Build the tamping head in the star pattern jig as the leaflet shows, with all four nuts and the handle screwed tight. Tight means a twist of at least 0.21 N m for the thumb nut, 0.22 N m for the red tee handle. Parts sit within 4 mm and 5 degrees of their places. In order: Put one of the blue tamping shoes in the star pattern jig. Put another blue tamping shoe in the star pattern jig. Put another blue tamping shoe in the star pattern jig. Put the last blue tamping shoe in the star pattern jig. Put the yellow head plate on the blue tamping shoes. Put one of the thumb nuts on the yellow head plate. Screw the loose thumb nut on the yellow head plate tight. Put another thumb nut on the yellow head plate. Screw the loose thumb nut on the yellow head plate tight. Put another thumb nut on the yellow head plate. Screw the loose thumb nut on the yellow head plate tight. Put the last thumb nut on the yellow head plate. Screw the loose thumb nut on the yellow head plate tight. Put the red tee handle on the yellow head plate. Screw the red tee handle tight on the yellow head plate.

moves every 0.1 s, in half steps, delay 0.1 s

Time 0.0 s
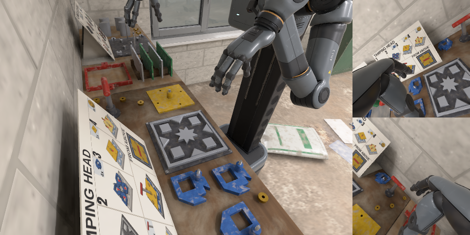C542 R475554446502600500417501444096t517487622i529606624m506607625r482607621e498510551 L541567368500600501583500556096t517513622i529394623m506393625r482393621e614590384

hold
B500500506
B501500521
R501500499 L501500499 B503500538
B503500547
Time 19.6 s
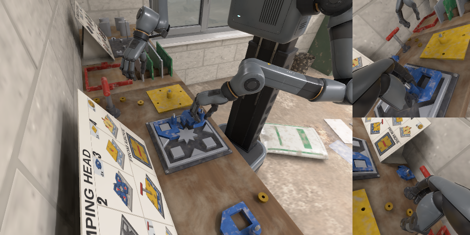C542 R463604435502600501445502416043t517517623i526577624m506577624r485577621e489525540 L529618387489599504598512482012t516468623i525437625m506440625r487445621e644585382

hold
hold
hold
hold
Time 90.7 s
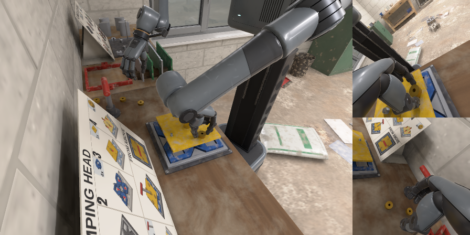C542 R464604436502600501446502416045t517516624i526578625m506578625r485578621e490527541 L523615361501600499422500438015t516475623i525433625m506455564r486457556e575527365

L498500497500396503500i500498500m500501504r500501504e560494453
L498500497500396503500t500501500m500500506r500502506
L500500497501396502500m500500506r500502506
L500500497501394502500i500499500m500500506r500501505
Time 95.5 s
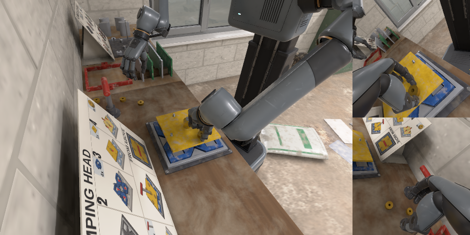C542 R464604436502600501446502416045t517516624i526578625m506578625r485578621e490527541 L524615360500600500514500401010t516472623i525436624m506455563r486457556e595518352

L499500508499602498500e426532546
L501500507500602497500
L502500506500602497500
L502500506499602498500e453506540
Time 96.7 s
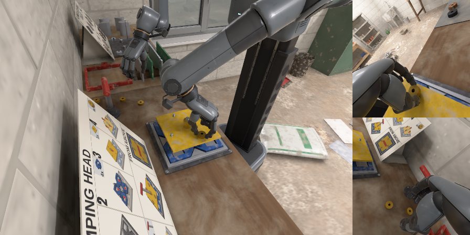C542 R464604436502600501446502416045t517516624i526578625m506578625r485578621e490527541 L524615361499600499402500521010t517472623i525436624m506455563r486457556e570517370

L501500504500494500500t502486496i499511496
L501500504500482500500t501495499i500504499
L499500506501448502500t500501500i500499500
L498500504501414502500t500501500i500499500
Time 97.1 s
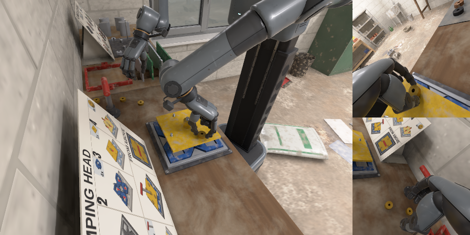C542 R464604436502600501446502416045t517516624i526578625m506578625r485578621e490527541 L524615361500600498400500510011t517473623i525435624m506455563r486457556e570518369

L497500502503398500500t500502500i500499500
L497500500500394500500t500502500i500498500
L499500498500396500500t501503500i500498500
L498500497501396502500
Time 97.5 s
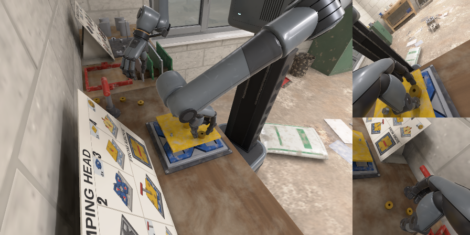C542 R464604436502600501446502416045t517516624i526578625m506578625r485578621e490527541 L523615361500600498416500446015t516476624i525434625m506455563r486457556e574526365

L498500497501396502500m500500501r500500501e559494456
L498500497501394502500i500499500m500501505r500501505
L498500497501394502500i500498500m500502507r500503506
L500500497501396502500m500501508r500502507
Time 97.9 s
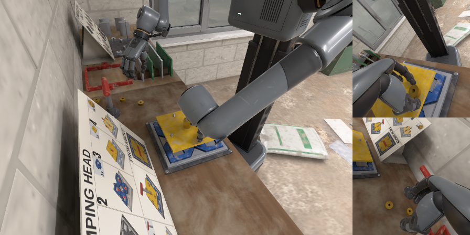C542 R464603436502600501446502416045t517516624i526578625m506578625r485578621e490527541 L524615360502600499479499402017t517477623i525432625m506455565r487458558e587526356

L500498497500396503500m500500506r500501505
L500498497500394503500m500499504r500500504
L502496499501394502500
L503498498501396502500
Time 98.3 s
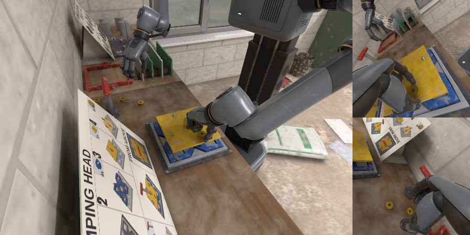C542 R464604436502600501446502416045t517516624i526578625m506578625r485578621e490527541 L525615360502600500564499423018t517478623i526430625m506456574r487460566e607521348

L502498499500396503500m500500501r500500501
L500498503498396501500
L498498504500396503500e456416519
L498496501500394503500e443430525
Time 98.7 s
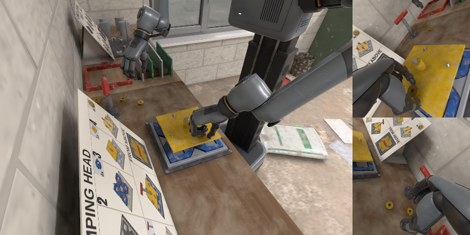C542 R464603436502600501446502416045t517516624i526578625m506578625r485578621e490527541 L525615361501600502600499491018t517478623i526430625m506456575r487460567e613510348

L503498498498394501500e455470518
L508500497496394498500e474516503
L510502500498394497500e488556492
L511504501498396497500e470558498
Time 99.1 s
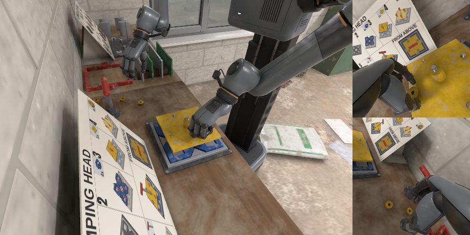C542 R464603436502600501446502416045t517516624i526578625m506578625r485578621e490527541 L525615362499600502575500566019t517478624i526430625m506456575r487460567e605504351

L507502502498396497500
L501500507498396497500
L501500507498396497500e433532525
L502498506499404498500
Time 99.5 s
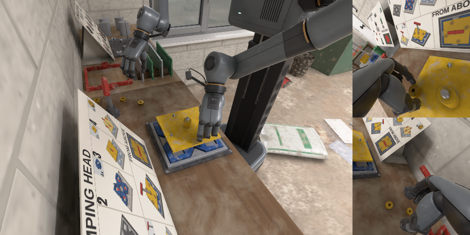C542 R464604436502600501446502416045t517516624i526578625m506578625r485578621e490526541 L525615362499600502505498600019t517478624i526430625m506456575r487460567e596515352

L501498504499440498500
hold
hold
L501500502
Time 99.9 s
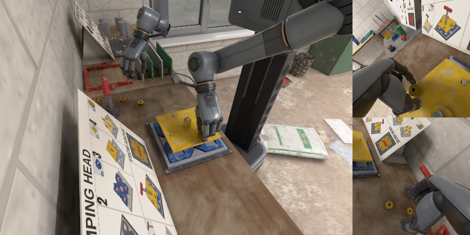C542 R464604436502600501446502416045t517516624i526578625m506578625r485578621e490526541 L525615362499600501469499595019t517478624i526430625m506456575r487460567e589519355

Lt500497500i500502500
L500500500500504500500t500492500i499507500
L499500498500508500500t500498500i500501500
L500500500500518500500t500494499i499506499m500500499r500500499
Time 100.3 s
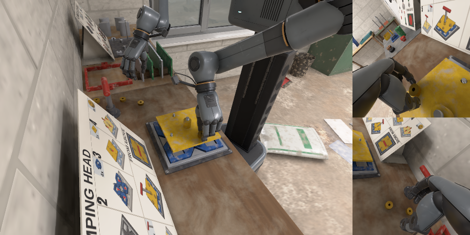C542 R464604436502600501446502416045t517516624i526578625m506578625r485578621e490526541 L525615362499600500471499596013t517474624i525432625m506456575r487460567e589519355

L500500500500532500500t501490497i499511496m500500497r500500497
L500500497500560500500t501487496i499513496
L499498496498588501500t501489498m500500497r500500497e549468479
L500498497500600503500t501489497i499511497m500500497r500500497
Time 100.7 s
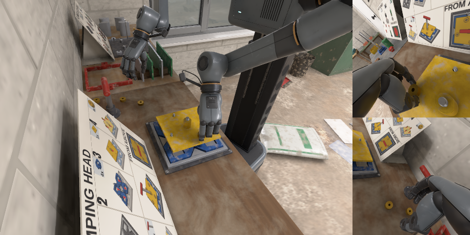C542 R464604436502600501446502416045t517516624i526578625m506578625r485578621e490526541 L525615362500600501507499600010t516471623i525435624m506456572r487460564e593517353

L499498498501602502500t502487497i499513497m500500497r500500497e569470478
L499498498500602500500t502485496i499515496m500500497r500500497
L497498500500604500500i499516495m500500497r500500497e572494484
L497498500503604500500t503483495i499517494m500500497
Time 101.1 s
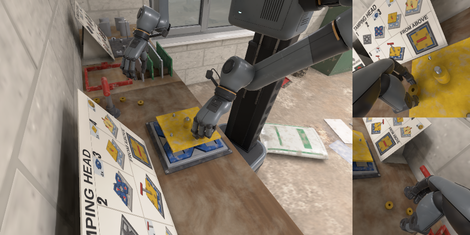C542 R464603436502600501446502416045t517516624i526578625m506578625r485578621e490526541 L526615362500600500575500566009t516471623i525435625m506456568r487460560e606511349

L497500500503602500500i499517494m500500497r500499498
L497500500501602502500
L496498501501602502500m500500497r500499498
L496498501503602500500e472502504
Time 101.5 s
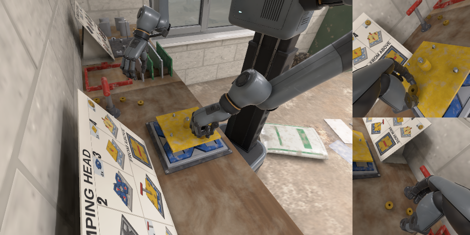C542 R464603436502600501446502416045t517516624i526578625m506578625r485578621e490526541 L526615360501600500600499493009t515471623i525435624m506456565r487459558e615509348

L497498502502602499500
L498500504502602499500m500499500r500498499
L497498505502600499500
L498498507502600499500
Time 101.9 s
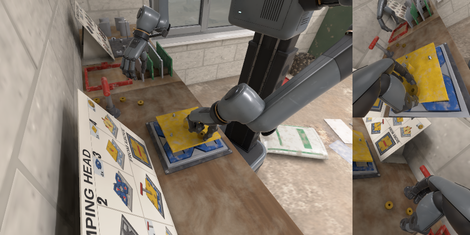C542 R464604436502600501446502416045t517516624i526578625m506578625r485578621e490526541 L525615360501600500573499432009t515471623i525436624m506456563r487458557e606511349

L498500507502602499500e426546526
L501500507500602497500
L501500507499600498500
L501500507499600498500e430538543
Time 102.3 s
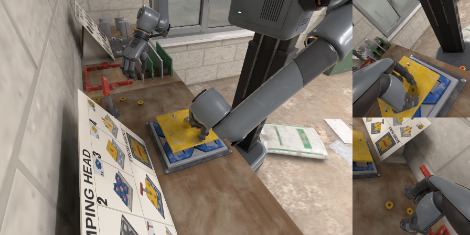C542 R464604436502600501446502416045t517516624i526578625m506578625r485578621e490526541 L524615360500600500504500400009t515471623i525436624m506455564r486457556e590520354

L502500509499602498500t505482495
L502500509499602498500
L503500508499602498500
L504500505499602498500e463488534
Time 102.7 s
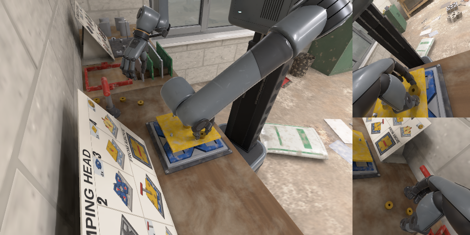C542 R464604436502600501445502416045t517516624i526578625m506578625r485578621e490526541 L523615361500600499426499433010t517472623i525436624m506455564r486457556e577525364

L504500505499602498500
L504500505499600498500
L504500502500594500500e492466506
L502500503500560500500
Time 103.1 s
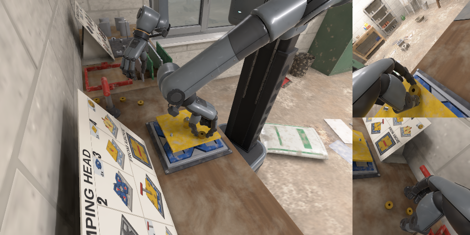C542 R464604436502600501446502416045t517516624i526578625m506578625r485578621e490526541 L524615362500600499400500504010t517472623i525436624m506455564r486457556e570520369

hold
hold
hold
L500498503500494500500t502486496i499512496
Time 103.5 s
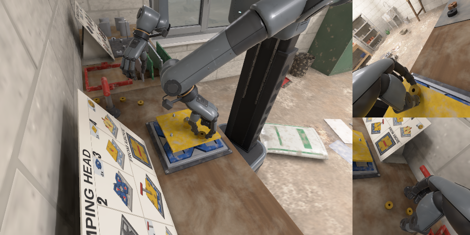C542 R464604436502600501446502416045t517516624i526578625m506578625r485578621e490526541 L524615362500600499402500521010t517472623i525436624m506455564r486457556e570517369

L500498503500482500500t501495499i500504499
L500500503500448500500t500501500i500499500
L498500504500412500500t500502500i500499500
L497500502500398500500t500502500i500499500
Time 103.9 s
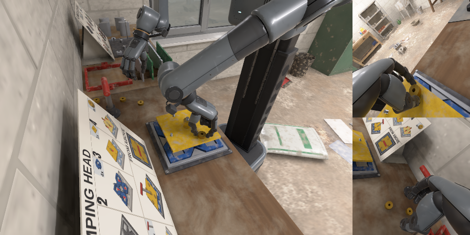C542 R464604436502600501446502416045t517516624i526578625m506578625r485578621e490526541 L524615362500600499400500492012t517473624i525434625m506455564r486457556e570520369

L498500497500398503500t500502500i500499500
L499500496500396503500t501503500i500498500
L499502496500396500500
L499500496500396500500
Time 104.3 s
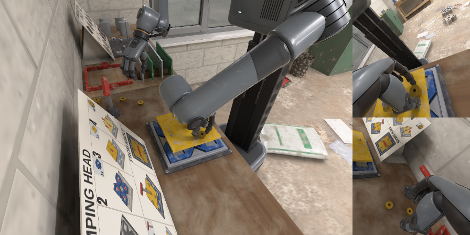C542 R464604436502600501446502416045t517516624i526578625m506578625r485578621e490526541 L524615361501600499435499424016t517476624i525432625m506455564r486457556e577528363

L499500496501396502500m500500502r500501502e576488450
L499500496500396503500m500501504r500501503
L500500497500396503500i500499500m500501507r500501505
L500498497500396503500t499500500m500501507r500501505
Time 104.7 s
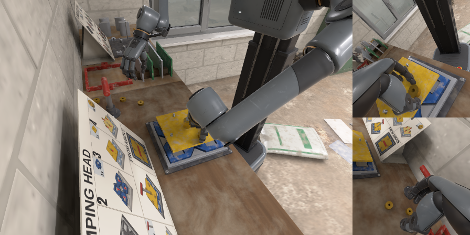C542 R464604436502600501446502416045t517516624i526578625m506578625r485578621e490526541 L524616360502600499499499400017t518477623i525432625m506455565r487458558e592526354

L500498497501396502500i500499500m500500506r500501505
L502498499500396503500i500499500m500500504r500501505
L503498498500396503500r500501504
L503498500500396503500
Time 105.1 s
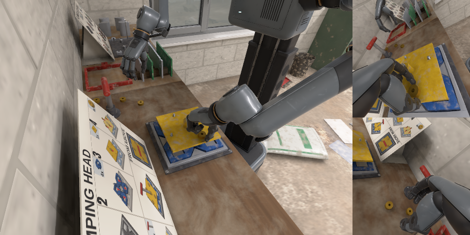C542 R464604436502600501446502416045t517516624i526578625m506578625r485578621e490526541 L525616360502600500571498430018t517477623i526430625m506456573r487459564e611521348

L502498503500396503500m500500501
L501498504500396503500e449408520
L500496503500396503500e427418530
L502498496497396500500e442458523
